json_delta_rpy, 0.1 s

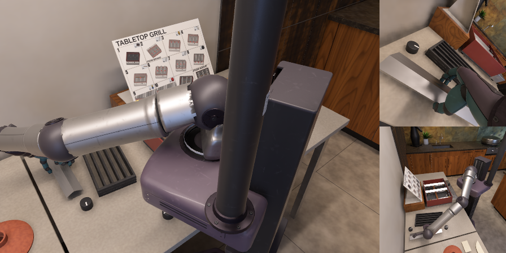R 636 60 31, -1 -1 -100, -37 -93 1, 54, tips 15 10 124, 24 79 125, 6 79 125, -10 43 56, -22 41 51. Base. Camera -151 461 833, 39 -67 -64, -86 -51 1

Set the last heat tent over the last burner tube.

{"arm": {"position": {"x": -2.6, "y": 1.0, "z": 8.4}, "grip": 0.40}}
